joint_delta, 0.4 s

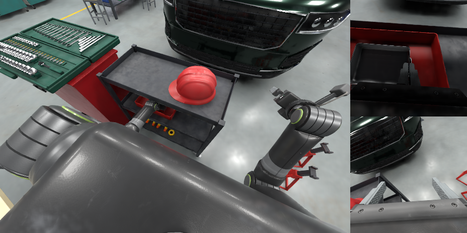R joints 23 5 130 -4 -94 25, 572 -238 936, 86 -7 -51, -22 -95 -23, 110. L joints 10 16 64 26 -27 -13, 594 357 547, 74 -1 -67, -3 -100 -1, 2. Torso joints 608. Camera 115 30 1303, 45 22 -86, 44 -90 0

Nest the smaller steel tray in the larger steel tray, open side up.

R499500501500500500500 L529493452468487530498
